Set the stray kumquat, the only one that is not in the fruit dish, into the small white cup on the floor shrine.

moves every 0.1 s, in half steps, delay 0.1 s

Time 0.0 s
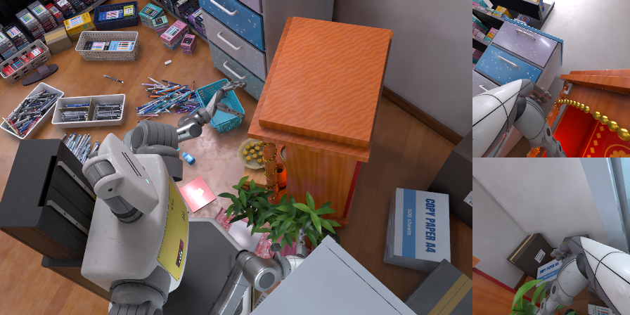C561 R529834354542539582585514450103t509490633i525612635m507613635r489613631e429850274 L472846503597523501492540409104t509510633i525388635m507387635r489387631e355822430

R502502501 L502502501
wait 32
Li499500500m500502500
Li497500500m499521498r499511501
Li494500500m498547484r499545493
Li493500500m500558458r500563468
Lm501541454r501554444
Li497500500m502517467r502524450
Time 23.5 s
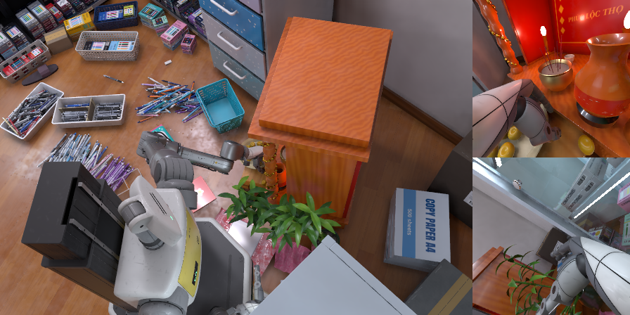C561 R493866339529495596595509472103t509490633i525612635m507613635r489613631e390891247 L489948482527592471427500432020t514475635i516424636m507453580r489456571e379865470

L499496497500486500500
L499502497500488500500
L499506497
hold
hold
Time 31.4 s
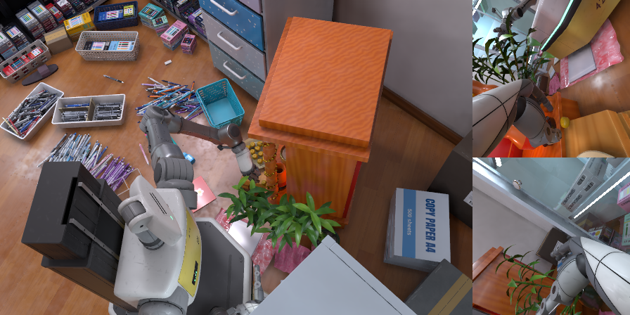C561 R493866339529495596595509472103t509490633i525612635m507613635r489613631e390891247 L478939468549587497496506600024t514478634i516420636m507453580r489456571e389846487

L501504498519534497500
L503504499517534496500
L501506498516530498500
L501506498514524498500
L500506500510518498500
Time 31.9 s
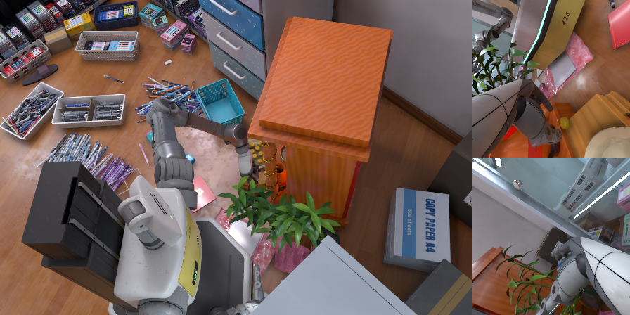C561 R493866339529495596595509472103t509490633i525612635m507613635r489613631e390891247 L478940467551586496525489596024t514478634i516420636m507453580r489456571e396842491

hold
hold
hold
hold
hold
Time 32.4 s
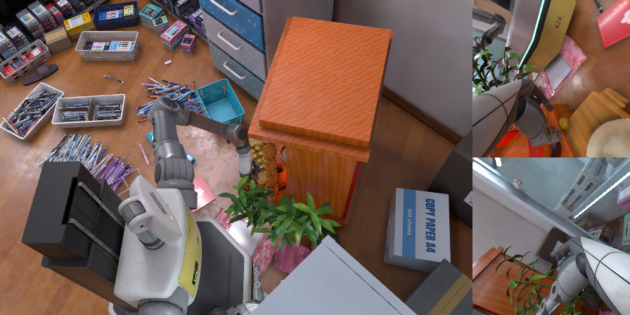C561 R493866339529495596595509472103t509490633i525612635m507613635r489613631e390891247 L478940467552586496528487595024t514478634i516420636m507453580r489456571e397841492

hold
hold
hold
hold
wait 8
L507514499
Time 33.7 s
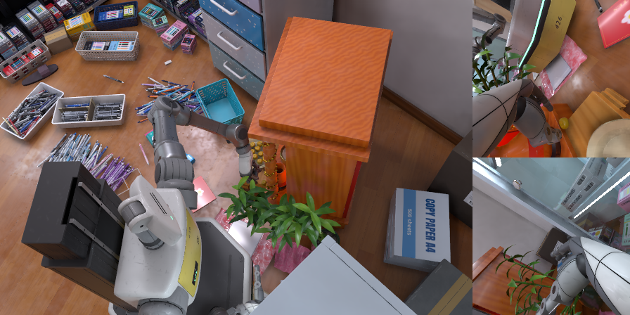C561 R493866339529495596595509472103t509490633i525612635m507613635r489613631e390891247 L478940467552586496528488595024t514478634i516420636m507453580r489456571e397841492

L517526496
L522538494
L523544493
L518542493502500501500
L512532497
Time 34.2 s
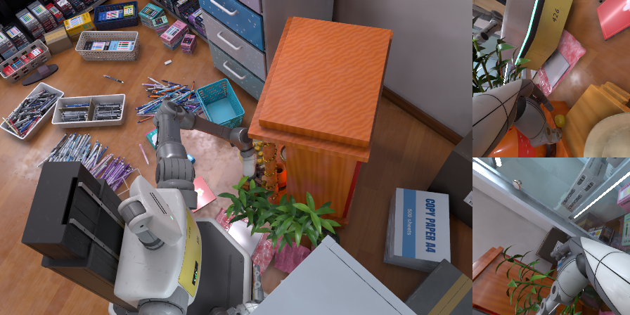C561 R493866339529495596595509472103t509490633i525612635m507613635r489613631e390891247 L483948466552586496528488595024t514478634i516420636m507453580r489456571e402850489

L507522499
L504516500
hold
hold
hold
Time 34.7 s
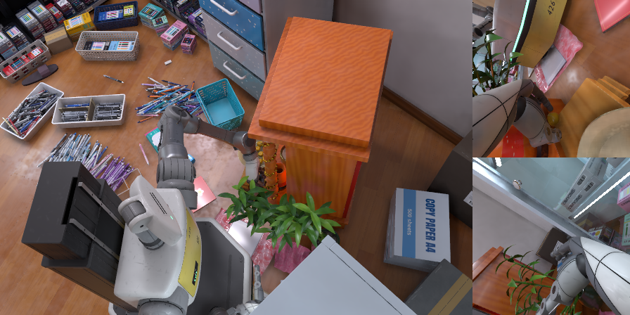C561 R493866339529495596595509472103t509490633i525612635m507613635r489613631e390891247 L484952465551586496528487595024t514478634i516420636m507453580r489456571e404852488

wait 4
Lt501497500i500502500
Lt501493500i500506500
hold
Lt501495500i500506500
Lt501495500i500506500
Li500506500
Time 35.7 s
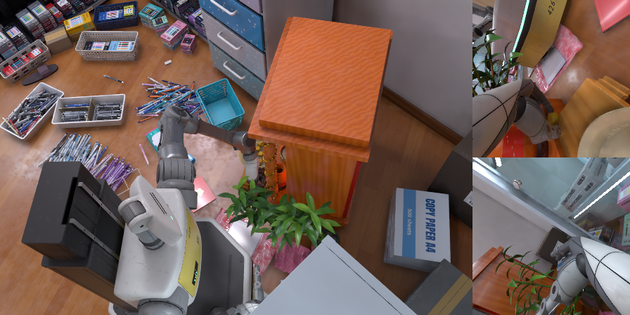C561 R493866339529495596595509472103t509490633i525612635m507613635r489613631e390891247 L484952465551586497528487595014t515470634i517427636m507453580r489456571e404852488

Lt501496500i500506500
Lt500498499i500504499
Lt501493498i501507498m500500498r500500498
Lt501488496i502511496m500500496r500500497
Lt501488497r500500497
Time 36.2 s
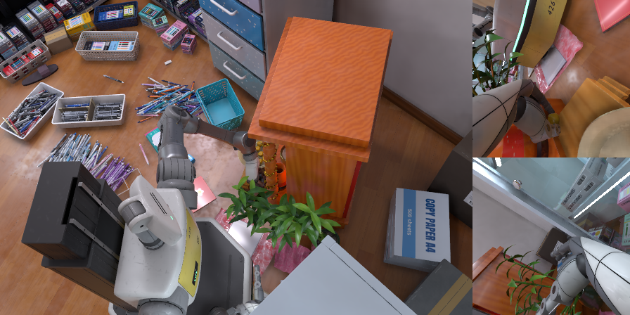C561 R493866339529495596595509472103t509490633i525612635m507613635r489613631e390891247 L484952465551586497528487595010t515468634i517431636m507453579r489456570e404852488

Lt501488497i501512497m500500497r500500497
Lt501488497m500500497r500500497
Lt501488497m500500497r500500497
Lt501488497m500500497r500499497
Lt501488497m500500497r500499497
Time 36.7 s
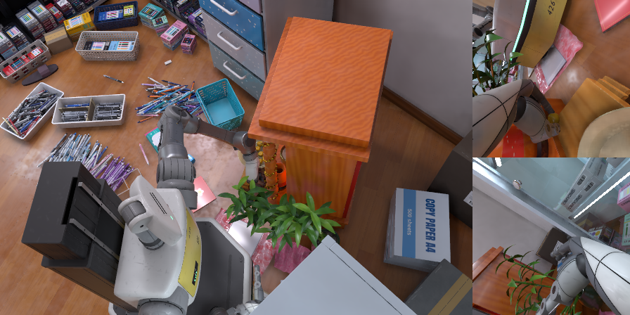C561 R493866339529495596595509472103t509490633i525612635m507613635r489613631e390891247 L484952465551586497528487595009t516467634i516432636m507453574r489456565e404852488

Lt501488497m500500497r500499497
Lt501489497m500500497r500499497
Lt501489497m500500497
Lt500489497m500499498r500499498
Lt500489497m500499498r500499499
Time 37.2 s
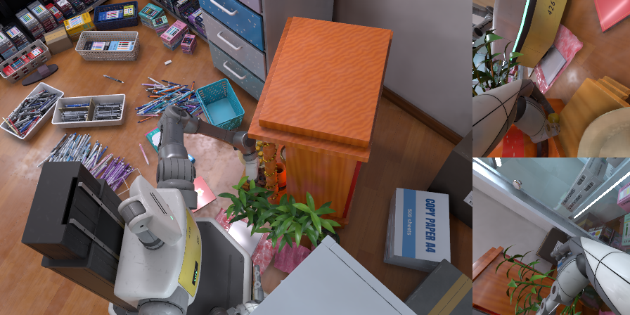C561 R493866339529495596595509472103t509490633i525612635m507613635r489613631e390891247 L484952465551586497528487595009t516467634i516432636m507452568r489454560e404852488

L500502500t500489497
L499496502t500489497
L497486503t500489497
L495476502t500489497
L495466507499500502500t500489497
L500452520498496504500t500489497
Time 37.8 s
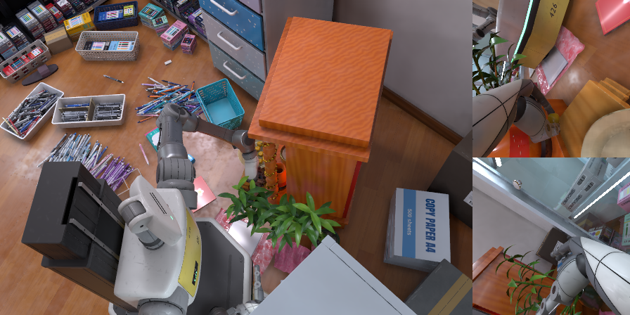C561 R493866339529495596595509472103t509490633i525612635m507613635r489613631e390891247 L483947466551586497528487595009t516467634i516432636m507452568r489454560e402847490

L504440535499492508500t500489497e497446523
L512430547499490513500t500489497
L518426554499488513500t500489497i502512496
L524424559500486511500t500489497
L531428559500484511500t500489497
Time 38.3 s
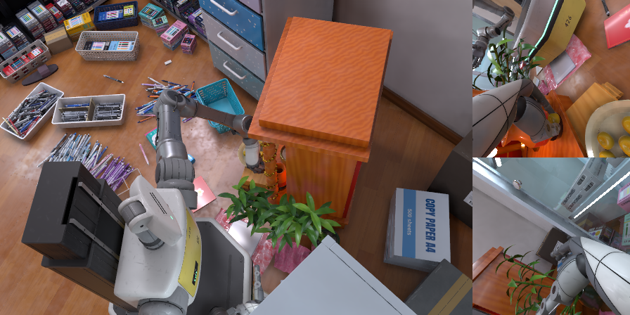C561 R493866339529495596595509472103t509490633i525612635m507613635r489613631e390891247 L485929477544590501520489597009t516467634i516432636m507452568r489454560e405830497

L542432558500482509500t500489497i502511497
L553438554499482506500t500489497
L564446548499480502500t500489497
L575458544501478498500t500488497
L587474536502478495500t500488497
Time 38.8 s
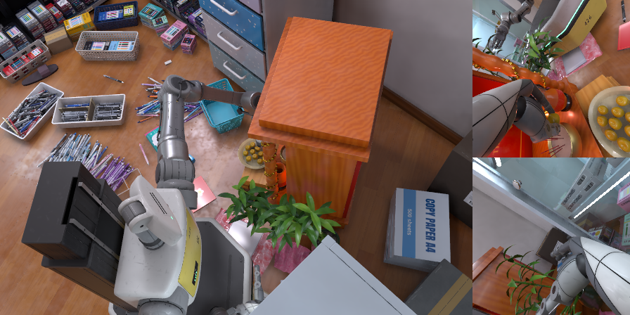C561 R493866339529495596595509472103t509490633i525612635m507613635r489613631e390891247 L499911492538592507503491599009t516467634i517432636m507452567r489454560e414821500

L593492528503478493500t500489497
L595510518503478493500t500489497
L595522507502480495500t500489497
L595534502504482495500t500489497
L593544497508484497500t499489497
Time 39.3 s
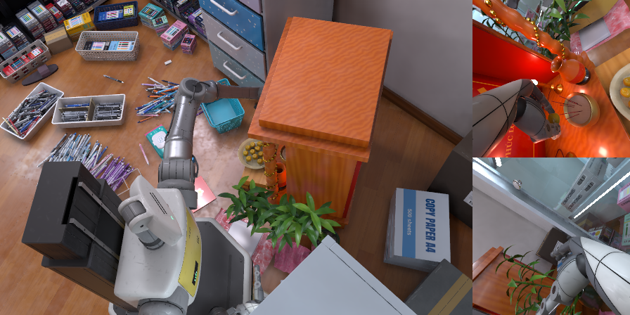C561 R493866339529495596595509472103t509490633i525612635m507613635r489613631e390891247 L525911497540590517483489598009t516467634i517432636m507452567r489454560e431832498

L591550492508484501500t499489497
L588554489507486503500t499489497
L585558485507490503500t499489497
L582558482507492505500t499489497
L572550479507494505500t499489497
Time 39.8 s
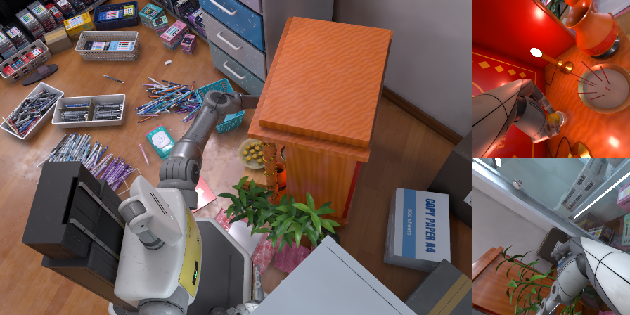C561 R493866339529495596595509472103t509490633i525612635m507613635r489613631e390891247 L548924495535590527472483594009t516467634i517432636m507452567r489454560e454845489

L559542480505496504500t499489497
L542532484t499489497
L529522489502498501500t499489497
L514514493t499489497
L505508498502500501500t499489497
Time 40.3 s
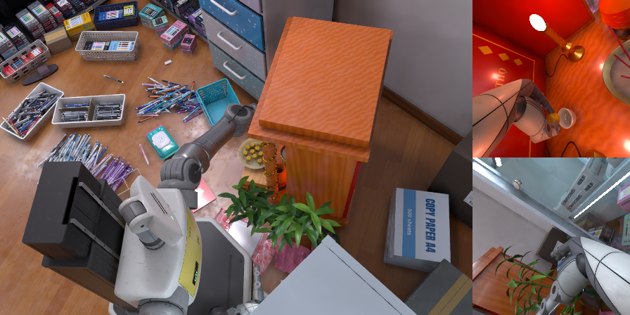C561 R493866339529495596595509472103t509490633i525612635m507613635r489613631e390891247 L561932491531590530470480593009t516467634i517432636m507452567r489454560e466850481

L502504501t499489497
Lt499489497
Lt499489497
Lt499489497
L501506503t499489497
Lt499489497
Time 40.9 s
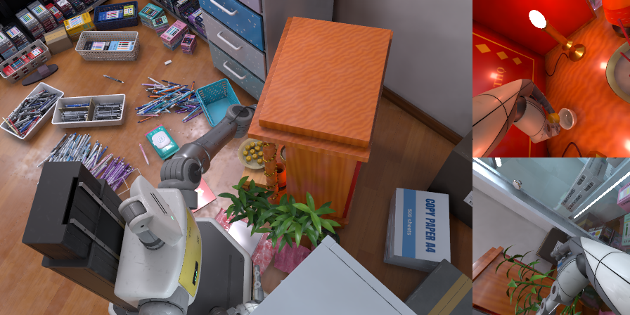C561 R493866339529495596595509472103t509490633i525612635m507613635r489613631e390891247 L561932491531590530470479593009t516467634i517432636m507452567r489454560e466849481

Lt499489497
Lt499489497
Lt499489497
Lt499489497
Lt499489497
Lt499489497
Lt499489497
Lt499489497
L502506501t499489497
L501514503t499489497
L500524504t499489497
L501530503t499489497
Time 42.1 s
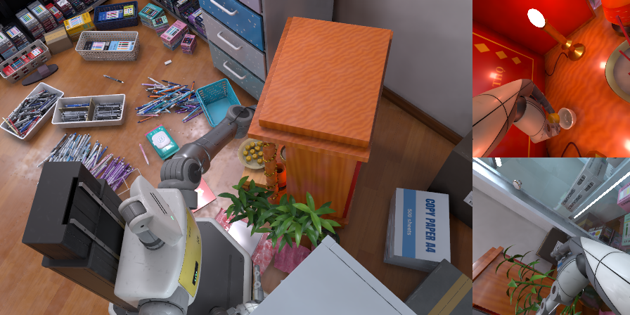C561 R493866339529495596595509472103t509490633i525612635m507613635r489613631e390891247 L561934491531590530470479593009t516467634i517432636m507452567r489454560e467851479

L502532501t499489497
L501524503t499489497
L502516501t499489497
L501508503t499489497
Lt499489497
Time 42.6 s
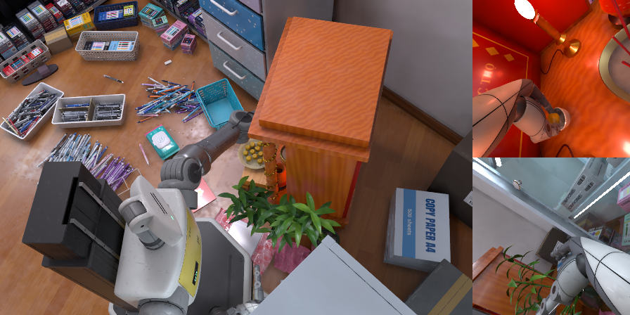C561 R493866339529495596595509472103t509490633i525612635m507613635r489613631e390891247 L561939491531590530470479593009t516467634i517432636m507452567r489454560e469854476

Lt499489497
Lt499489497
Lt499489497
Lt500493498i501507498
Lt500499500i500501500
Lt500501500i500499500
hold
Lt500501500i500499500
hold
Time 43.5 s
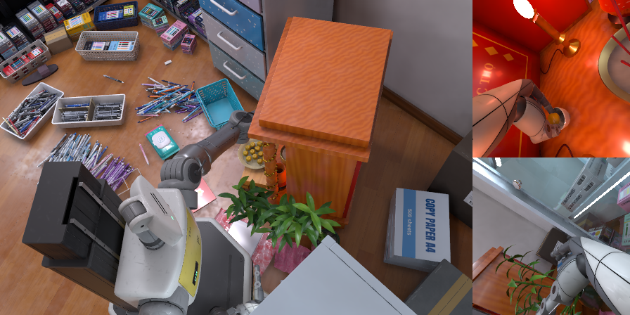C561 R493866339529495596595509472103t509490633i525612635m507613635r489613631e390891247 L561939491531590530470479593012t515469634i517430636m507452567r489454560e469854477

Lt499504500i500496500
Lt499507499i500492499m500501505r500502504
Lt499508500i500491500m500502508r500503507
Lt499505500m500502508r500502508
Li500498500m499500507r500501506
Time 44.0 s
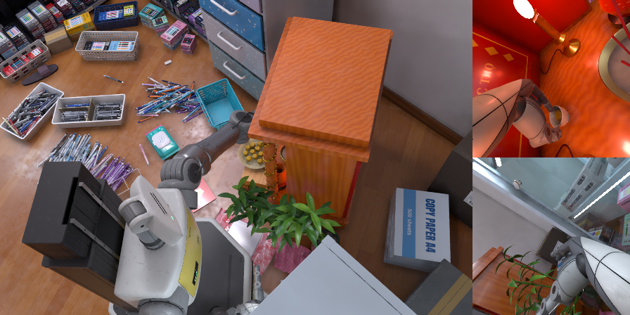C561 R493866339529495596595509472103t509490633i525612635m507613635r489613631e390891247 L561939491531590530470479593024t514477634i517421636m507454575r489457567e469854477

Lm499499505r500500504
hold
Lr500500502
L501498503i499500500
L498486504
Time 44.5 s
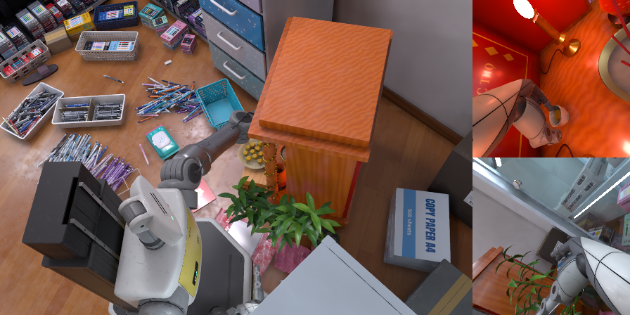C561 R493866339529495596595509472103t509490633i525612635m507613635r489613631e390891247 L561938491531590530470479593025t514478634i517421635m506453580r489457571e469854477

L489474510
L475464522
L459460534
L440462548e432466546
L427468557
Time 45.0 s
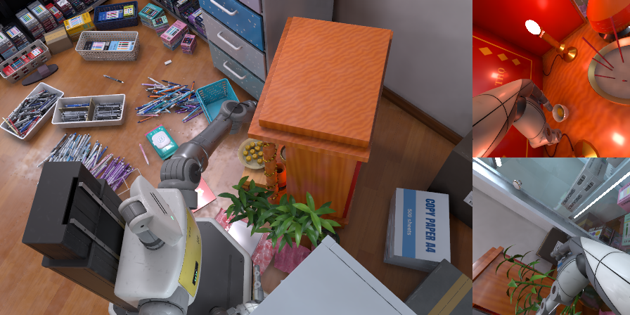C561 R493866339529495596596509472103t509490633i525612635m507613635r489613631e390891247 L551928499531590531470479593025t514478634i516420635m506453580r489457572e457846487

L422474562
L422478564
L420480563
L423482560
L437486549
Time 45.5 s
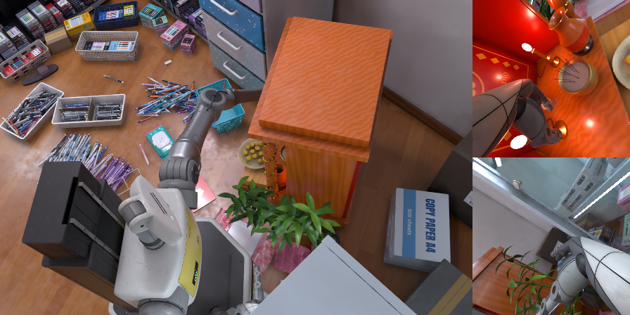C561 R493866339529495596596509472103t509490633i525612635m507613635r489613631e390891247 L530920515532590530470479593025t514478634i516420635m506453580r489457572e439838495

L456492535
L479498517
hold
hold
hold
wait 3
